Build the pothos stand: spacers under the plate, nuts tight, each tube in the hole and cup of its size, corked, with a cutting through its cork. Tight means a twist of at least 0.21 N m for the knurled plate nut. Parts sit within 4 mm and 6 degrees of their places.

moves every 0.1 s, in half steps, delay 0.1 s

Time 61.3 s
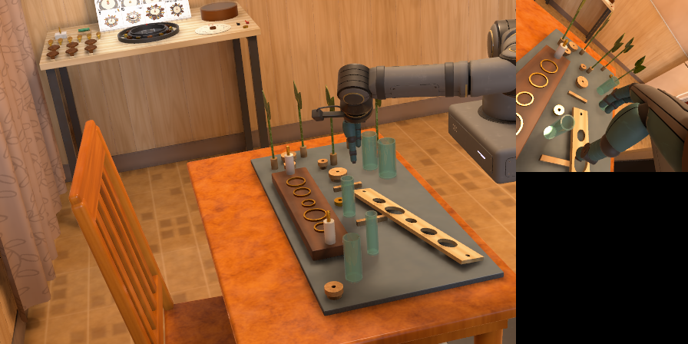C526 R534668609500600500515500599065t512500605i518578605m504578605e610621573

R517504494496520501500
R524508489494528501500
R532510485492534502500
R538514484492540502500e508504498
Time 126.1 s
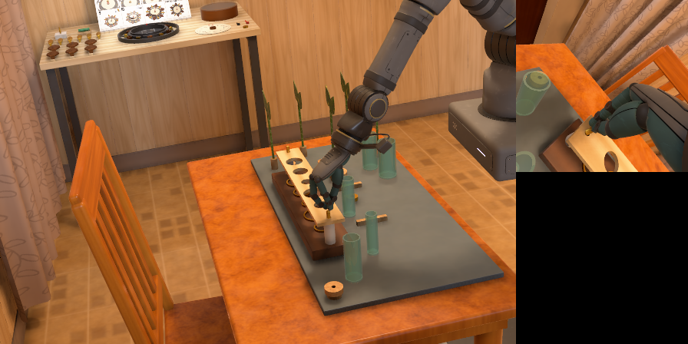C526 R516681574499600493407497464000t510537604i518540605m504543606e588578613

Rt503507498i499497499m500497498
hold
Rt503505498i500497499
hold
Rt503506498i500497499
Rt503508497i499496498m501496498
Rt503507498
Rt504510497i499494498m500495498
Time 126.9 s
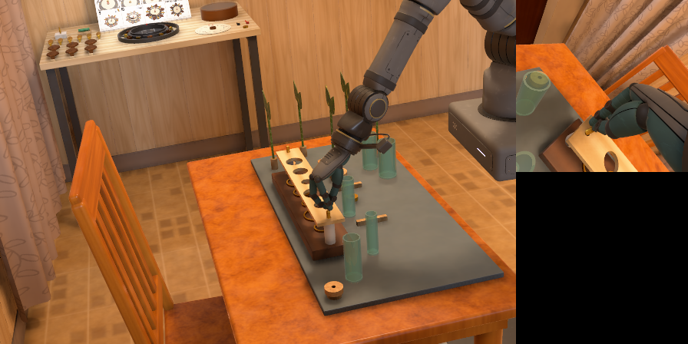C526 R516681574499600493407497464000t510538604i518540605m504543606e588578613

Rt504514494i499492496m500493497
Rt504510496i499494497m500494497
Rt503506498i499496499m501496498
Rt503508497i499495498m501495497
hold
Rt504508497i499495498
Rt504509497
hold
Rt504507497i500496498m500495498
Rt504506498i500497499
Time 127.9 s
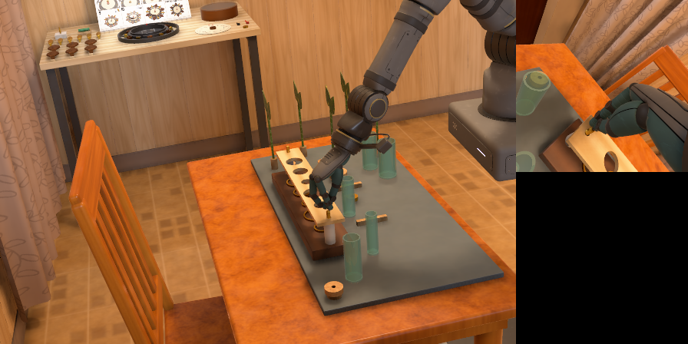C526 R516681574499600493407497464000t510540603i518539604m503543606e588578613

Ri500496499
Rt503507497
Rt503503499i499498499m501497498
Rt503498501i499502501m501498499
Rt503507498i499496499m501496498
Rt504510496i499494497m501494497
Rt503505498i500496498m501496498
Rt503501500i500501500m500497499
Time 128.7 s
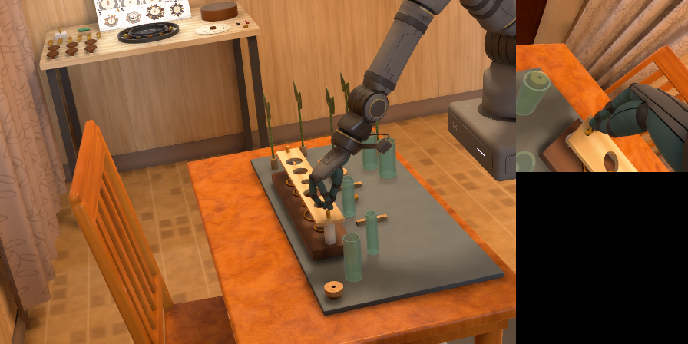C526 R516681574499600493407497464000t510539604i517538604m503543606e588578613

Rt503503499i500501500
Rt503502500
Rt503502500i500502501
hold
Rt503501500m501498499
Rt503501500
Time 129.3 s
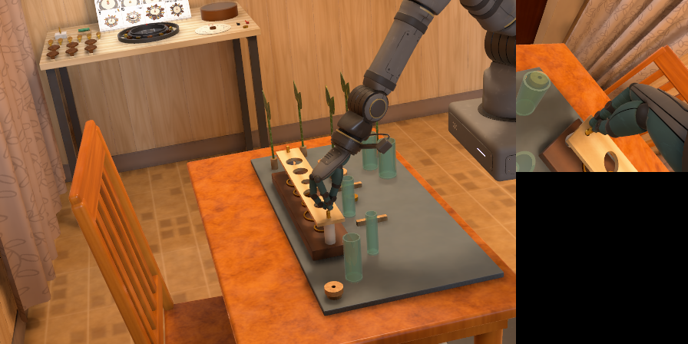C526 R516681574499600493407497464000t510538604i518540605m503543606e588578613

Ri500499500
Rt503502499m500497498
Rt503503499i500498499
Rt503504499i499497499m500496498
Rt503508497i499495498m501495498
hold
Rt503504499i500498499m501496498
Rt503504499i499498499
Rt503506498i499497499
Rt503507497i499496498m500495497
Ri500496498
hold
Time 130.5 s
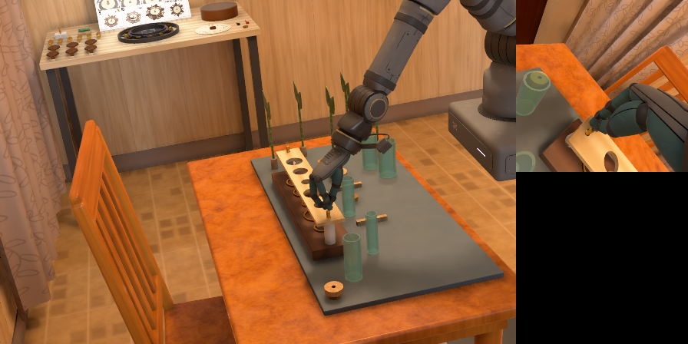C526 R516681574499600493407497464000t510540603i517539605m504544606e588578613

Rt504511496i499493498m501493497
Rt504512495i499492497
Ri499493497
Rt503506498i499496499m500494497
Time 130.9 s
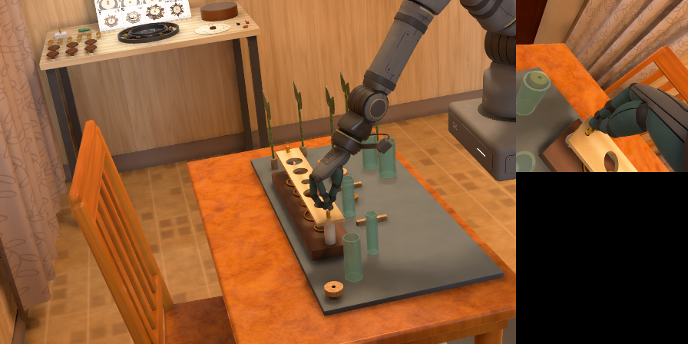C526 R516681574499600493407497464000t511541603i519538604m504544606e588578613

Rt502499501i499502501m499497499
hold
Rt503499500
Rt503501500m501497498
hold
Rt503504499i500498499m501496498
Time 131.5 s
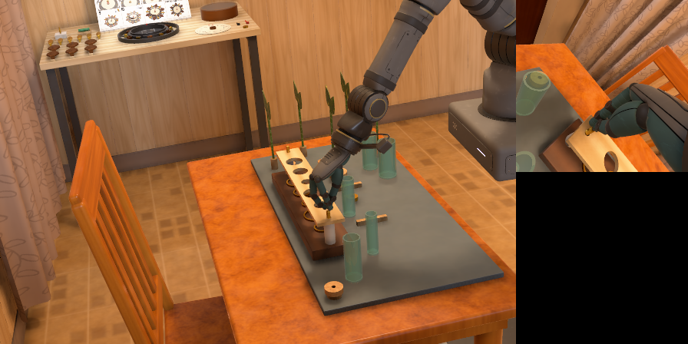C526 R516681574499600493407497464000t510539604i518539605m503544607e588578613

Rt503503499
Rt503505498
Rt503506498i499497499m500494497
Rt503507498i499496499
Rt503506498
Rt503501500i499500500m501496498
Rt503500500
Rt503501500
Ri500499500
